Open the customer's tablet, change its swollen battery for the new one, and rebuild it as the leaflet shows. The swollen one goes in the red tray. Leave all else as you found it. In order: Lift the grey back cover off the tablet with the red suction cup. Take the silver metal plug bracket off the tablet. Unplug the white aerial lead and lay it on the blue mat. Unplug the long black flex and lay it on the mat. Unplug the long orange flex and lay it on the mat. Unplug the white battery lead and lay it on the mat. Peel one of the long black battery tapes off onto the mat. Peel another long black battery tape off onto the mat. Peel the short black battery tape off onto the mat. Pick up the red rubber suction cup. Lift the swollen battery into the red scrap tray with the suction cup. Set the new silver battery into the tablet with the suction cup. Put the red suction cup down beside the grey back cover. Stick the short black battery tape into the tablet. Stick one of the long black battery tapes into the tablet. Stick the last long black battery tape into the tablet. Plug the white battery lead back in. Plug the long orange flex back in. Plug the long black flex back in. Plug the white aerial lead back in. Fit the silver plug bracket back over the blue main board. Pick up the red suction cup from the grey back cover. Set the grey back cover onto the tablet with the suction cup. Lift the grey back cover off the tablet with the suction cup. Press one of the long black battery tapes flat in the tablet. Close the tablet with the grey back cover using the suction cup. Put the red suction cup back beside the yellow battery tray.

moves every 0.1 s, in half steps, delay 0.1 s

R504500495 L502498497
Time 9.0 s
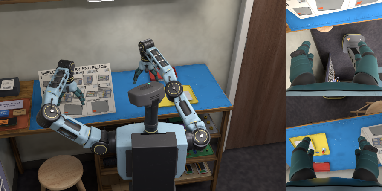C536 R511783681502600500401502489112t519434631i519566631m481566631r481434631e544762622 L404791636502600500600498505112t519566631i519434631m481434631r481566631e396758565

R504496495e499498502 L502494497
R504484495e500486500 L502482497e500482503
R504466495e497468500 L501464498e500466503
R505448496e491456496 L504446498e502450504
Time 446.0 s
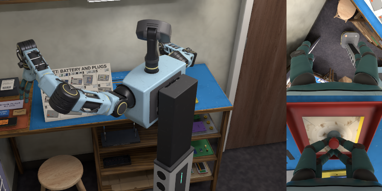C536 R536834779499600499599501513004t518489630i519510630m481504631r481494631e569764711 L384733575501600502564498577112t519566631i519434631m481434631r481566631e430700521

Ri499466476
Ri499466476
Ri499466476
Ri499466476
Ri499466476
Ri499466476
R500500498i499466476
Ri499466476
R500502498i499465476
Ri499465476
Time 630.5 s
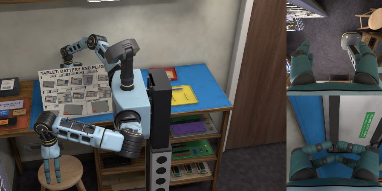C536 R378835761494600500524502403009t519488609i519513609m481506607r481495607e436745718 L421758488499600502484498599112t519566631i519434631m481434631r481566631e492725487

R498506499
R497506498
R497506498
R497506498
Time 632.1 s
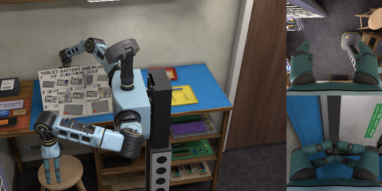C536 R376840761494600501524502403009t519488609i519513609m481506607r481495607e433749718 L421758488499600502484498599112t519566631i519434631m481434631r481566631e492725487

hold
hold
hold
hold
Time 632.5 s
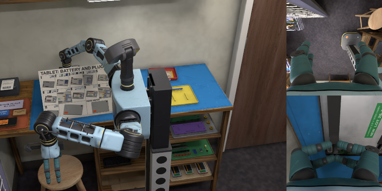C536 R375840761494600501524502403009t519488609i519513609m481506607r481495607e433749718 L421758488499600502484498599112t519566631i519434631m481434631r481566631e492725487

R501500498
R501502498
R501504498
R501504498
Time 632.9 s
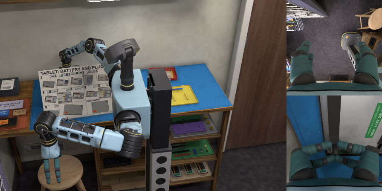C536 R375840761494600500524502403009t519488609i519513609m481506607r481495607e433750717 L421758488499600502484498599112t519566631i519434631m481434631r481566631e492725487

hold
hold
R503500500
hold
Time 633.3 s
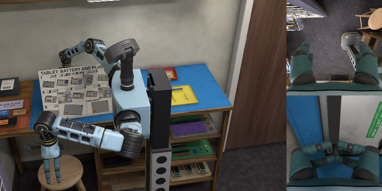C536 R375841761494600500524502403009t519488609i519513609m481506607r481495607e433750717 L421758488499600502484498599112t519566631i519434631m481434631r481566631e492725487

hold
hold
Rt500503498i500495497m500497498r500503498
Rt500499500i500499500m500501500r500501500
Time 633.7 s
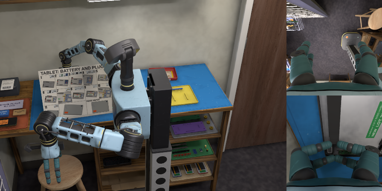C536 R375841761494600500524502403009t519488609i519513609m481506607r481495607e433750717 L421758488499600502484498599112t519566631i519434631m481434631r481566631e492725487

Rt500498500i500502500m500502500r500498500
Rt500495500i500505500m500504500r500496500
Rt500497500i500505500m500504499r500495499
Rt500498500i500502500m500507500r500491500
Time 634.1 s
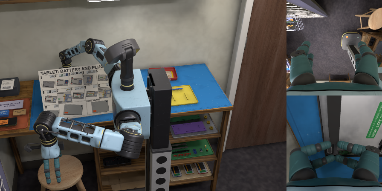C536 R375841761494600501524502403015t519485609i519516609m481509608r481492608e433750717 L421758488499600502484498599112t519566631i519434631m481434631r481566631e492725487

Rm500506501r500492501
hold
hold
Rm500501501
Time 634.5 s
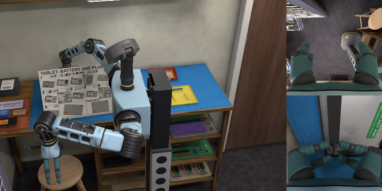C536 R375841761494600501524502403017t519484609i519517609m481516608r481484609e433750717 L421758488499600502484498599112t519566631i519434631m481434631r481566631e492725487

R501500498m500501501
hold
hold
R501500498
hold
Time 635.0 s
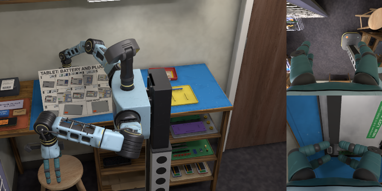C536 R375841761494600501524502403017t519484609i519517609m481516609r481484609e432751717 L421758488499600502484498599112t519566631i519434631m481434631r481566631e492725487

R503500500
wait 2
R501496498
R502494497
R502492497
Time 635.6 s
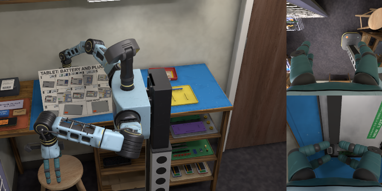C536 R375841761494600500524502403017t519484609i519517609m481516609r481484609e432751717 L421758488499600502484498599112t519566631i519434631m481434631r481566631e492725487

R504492498
R503492500
R503492500
hold
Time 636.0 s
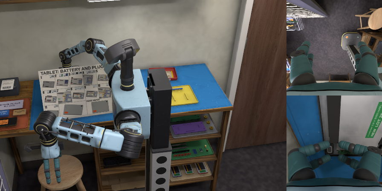C536 R375840761494600501524502403017t519484609i519517609m481516609r481484609e433750717 L421758488499600502484498599112t519566631i519434631m481434631r481566631e492725487

hold
hold
R510498500501500498500t500505500i500495500m500495500r500505500
R516498502
R525498504500500497500t500505500i500495500m500495500
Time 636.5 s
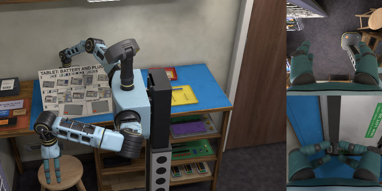C536 R376840761495600501524502403010t519487609i519514609m481513609r481487609e433749718 L421758488500600502484498599112t519566631i519434631m481434631r481566631e492725487

R529498505500502497500t500505500i500495500m500495500r500505500
R534500506t500505500i500495500m500495500r500505500
R535500507501502496500t500505500i500495500m500495500
R535500507t500504500i500495500m500495500r500505500
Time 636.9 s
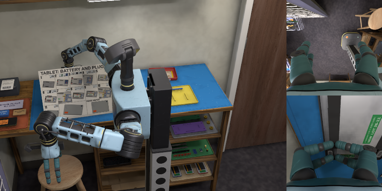C536 R381840762496600501523502403000t519493609i519508609m481508609r481492609e436747719 L421758488499600502484498599112t519566631i519434631m481434631r481566631e492725487

R536500505501500496500t500501500i500499500m500499500r500501500
R536500505501500496500t500502499i500497498m500497498r500503498
R534498506t500503498i500496497m500496497r500504497
R528498504r500504498
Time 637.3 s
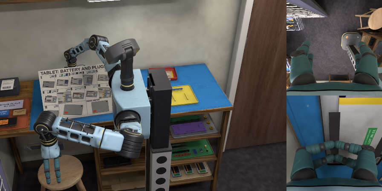C536 R386840763498600501523502403000t519494609i519507609m481506609r481493609e439745720 L421758488500600502484498599112t519566631i519434631m481434631r481566631e492725487

R522498504500500497500
Rm500497498
hold
hold
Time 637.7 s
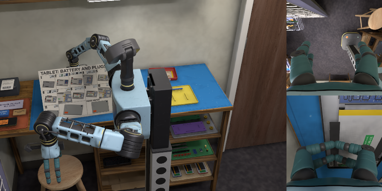C536 R389840764499600501523501403000t519495609i519507609m481506609r481494609e440745720 L421758488499600502484498599112t519566631i519434631m481434631r481566631e492725487

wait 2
R503500500
R503502500
R503504500
R501504498
R501504498
